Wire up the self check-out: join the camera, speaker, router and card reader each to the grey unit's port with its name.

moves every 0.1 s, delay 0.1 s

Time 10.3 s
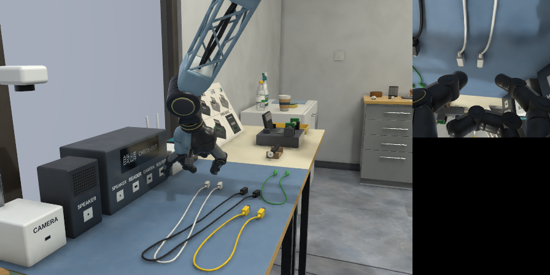C512 R498572501514582555403501524040t500467676i530607668m500531678r470475619e546436402

Ri500507497
Ri500506497
Rt500502500i500507496
Rt500506500i500507495m500494500
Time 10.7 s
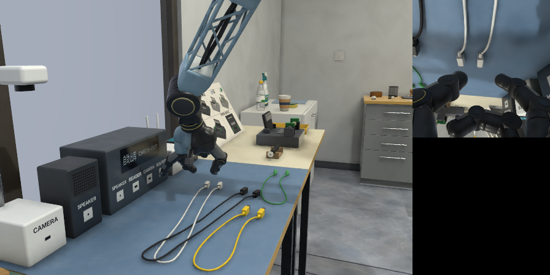C512 R498572501514582555403501524040t500467676i530614664m500531678r470475619e546436402

Ri500507495
Ri500507495
Ri500505496
hold
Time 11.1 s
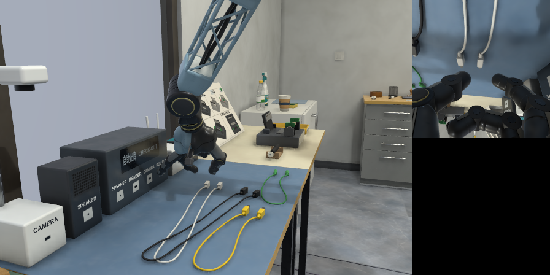C512 R498572501514582555403501524029t500473676i530625656m500525678r470475619e546436402

Ri500501499
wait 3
R503502501
R507504503
R512507504500501500500
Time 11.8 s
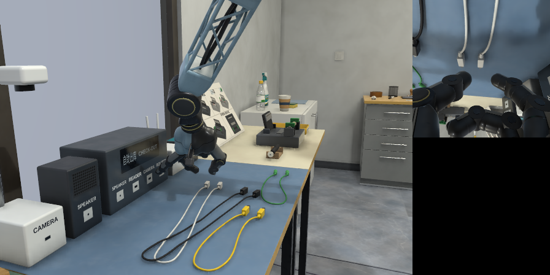C512 R499573502514582555403501524029t500473676i530626656m500525678r470475619e546436403

R515509505
R517510505
R518511506
R518510506
